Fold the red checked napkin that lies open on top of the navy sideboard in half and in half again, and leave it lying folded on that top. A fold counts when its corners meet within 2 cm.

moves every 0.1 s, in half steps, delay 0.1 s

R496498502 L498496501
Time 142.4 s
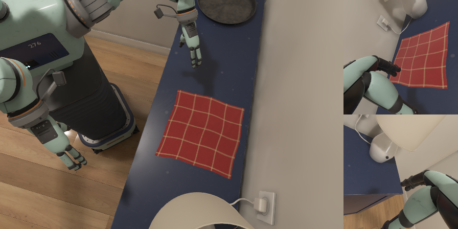C570 R445613269500600500550500414081t513490603i518589604m503590605e364556262 L519634355500600500450500586080t513510603i518411604m503411605e487614442

hold
R501500506505502497500
R506504517515504495500e506504499
R509508529523508493500e507502501
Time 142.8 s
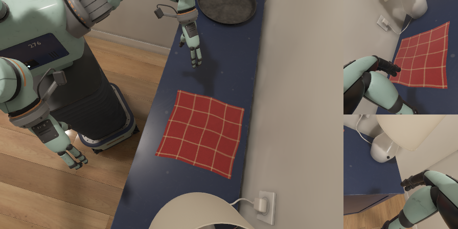C570 R445614270500600502550501413081t513490603i518589604m503590605e364556262 L520634355500600500450500586080t513510603i518411604m503411605e487614442

R513510540532512489500e508506498
R519510553542516486500e512510497
R527506565553520486500e514510498
R532500576564526485500e516512497
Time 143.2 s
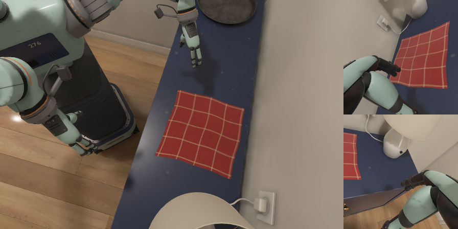C570 R450617281511595530542523412081t513490603i518589604m503590605e366557262 L520634355500600500450500586080t513510603i518411604m503411605e487614442

R537492582575534484500e516514497
R543480586583542484500e518516496
R551462584591550487500e520520495
R558446579600558492500e520520495
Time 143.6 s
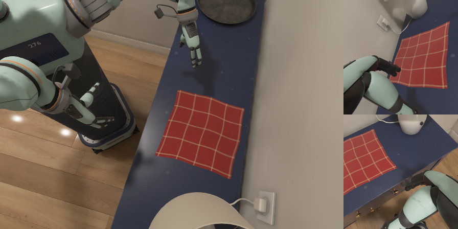C570 R461613301534563570523566429081t513490603i518589604m503590605e370559262 L520634355500600500450500586080t513510603i518411604m503411605e487614442

R563434567612566498500e522524494
R569420547619570503500e522524494 L496496502
R574414520624574509500e522526494
R576416492628578518500e522528494
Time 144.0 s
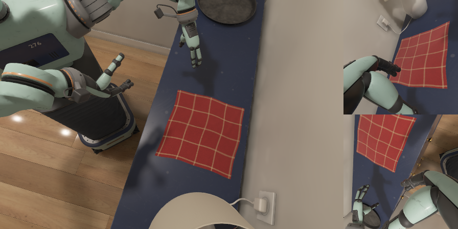C570 R477596313573500569502600498081t513490603i518589604m503590605e374563262 L519634355500600500450500586080t513510603i518411604m503411605e487614442

R575426466633578523500e524530495
R572440441638578525500e522528496
R564460421636580526500
R554480410635580527500
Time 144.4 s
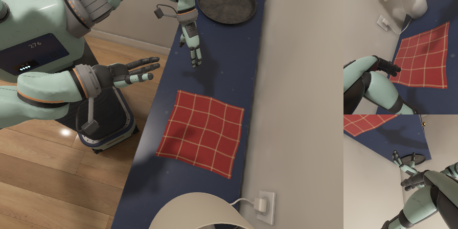C570 R493582304597478510507566575081t513490603i518589604m503590605e379568261 L520634355500600500450500586080t513510603i518411604m503411605e487614442

R541504405632580526500
R527528407627580528500
R510548418619578527500e526514512
R493564435610576527500e521520508
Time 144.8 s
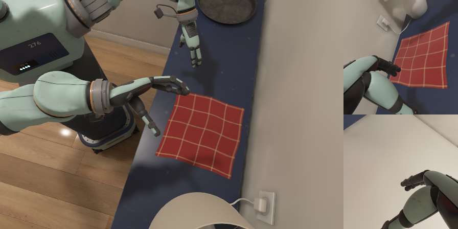C570 R503587280578531446561478576081t513490603i518589604m503590605e384573262 L519634355500600500450500586080t513510603i518411604m503411605e487614442

R482572453600572528500e522520509
R472574469592568529500e525516510
R464572486580564528500
R460566499567558528500
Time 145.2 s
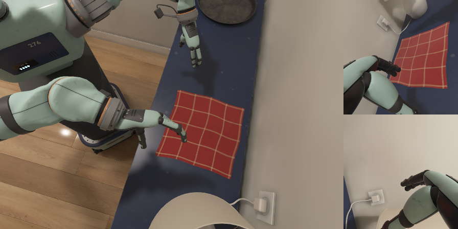C570 R498605271538582458592461508081t513490603i518589604m503590605e389576264 L520634355500600500450500586080t513510603i518411604m503411605e487613442

R461558507556550529500
R464544513548542526500e515514508
R466534516537534522500e514514507
R471526514528526518500e512510506
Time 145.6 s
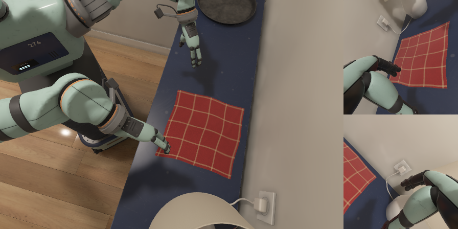C570 R490618273510599487592486463081t513490603i518589604m503590605e392578265 L519634355500600500450500586080t513510603i518411604m503411605e487613442

R477516513519520513500e512506507
R485510510511512510500
R491502504507506505500
hold
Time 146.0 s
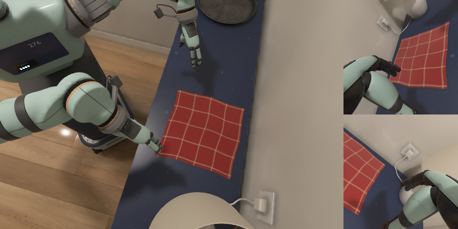C570 R486622276500600500587500450081t513490603i518589604m503590605e393580266 L519634355500600500450500586080t513510603i518411604m503411605e487614442

hold
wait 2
R496494502
R494492501
R494494501
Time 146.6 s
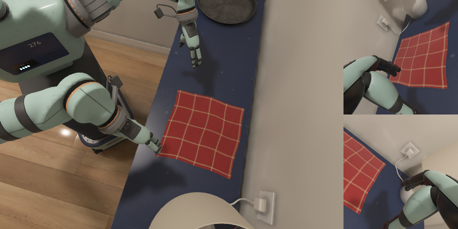C570 R485622276500600501587501450081t513490603i518589604m503590605e393580266 L519634355500600500450500586080t513510603i518411604m503411605e487614442

hold
hold
R498500501 L497500499
R497512499e506526495 L497510499e499506498
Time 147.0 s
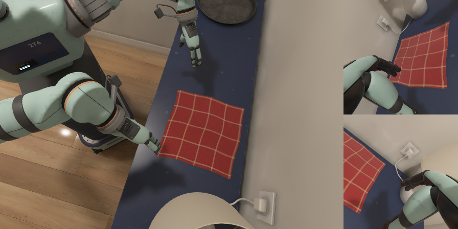C570 R485621276500600501587501450081t513490603i518589604m503590605e393579266 L519634355500600500450500586080t513510603i518411604m503411605e487614442

R499528498e508548485 L497524499e496514497
R499544498e513560481 L499540498503500501500e496526495
R498550496500500500500e512566479 L501550497e495538494
R499548498e510560480 L499546498e492538497
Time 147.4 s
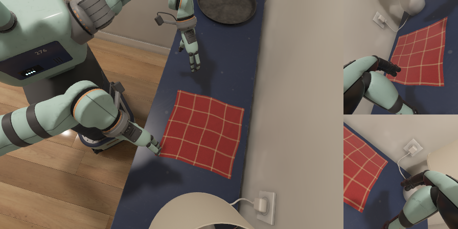C570 R485630275500600501587501450081t513490603i518589604m503590605e394588263 L520642355499600501450499586080t513510603i518411604m503411605e486617441

R496538502e510550484 L496538502e492536497
R495532503500500500500e508544485 L495532503e494532496
R496528502e509540487 L496528502e495528494
R497532499e511544486 L498530501e495532494
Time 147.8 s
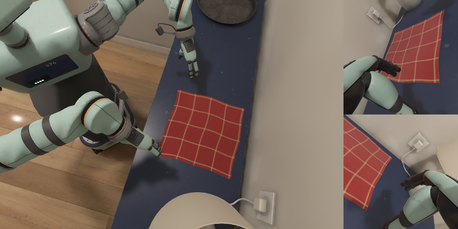C570 R485639275500600501587501450081t513490603i518589604m503590605e396599258 L520651354500600501450499586080t513510603i518411604m503411605e484625441

R497530499e511542486 L498530501e493532495
R497526504e511540486 L498528501e490528494
R495532504e513546485 L496534502e488532493
R495534503e512546483 L496536502e486534493
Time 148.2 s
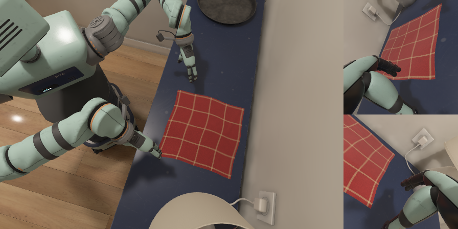C570 R486647275500600501587501450081t513490603i518589604m503590605e397608255 L520659354500600501450499586080t513510603i518411604m503411605e481632440

R496524502e511540486 L496526502e483528493
R495508504497500499500e510526493 L495512504497500499500e482514495
R494494505e504508500 L495498504e487498500
Le497490499
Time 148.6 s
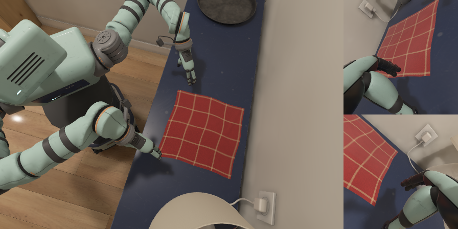C570 R485652275500600500587500450081t513490603i518589604m503590605e399616251 L520664354500600500450500586080t513510603i518411604m503411605e477638439

hold
hold
hold
R514504502500496500500t500504501i500497501m500496500 L507500481500494500500t500497501i500503501m500504500e530502488
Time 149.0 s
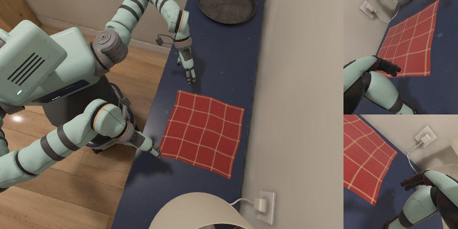C570 R485651276500600500587500450081t513490603i518589604m503590605e399615252 L519664355500600500450500586080t513510603i518411604m503411605e476636439

R529508506500492500500t500509501i500491501m500490500 L513500463500486500500t500491501i500509501m500509500e554504474
R538516506500490500500t500511501i500489501m500488500 L522500448500480500500t500488501i500511501m500512500e570502462
R541524507502488499500t500513500i500488500m500488500 L525500437500476500500t500488500i500512500m500512500e581500450
R541532507501486497500t500511500i500489500m500488500 L525502428499472498500t500489500i500510500m500512500e583492438
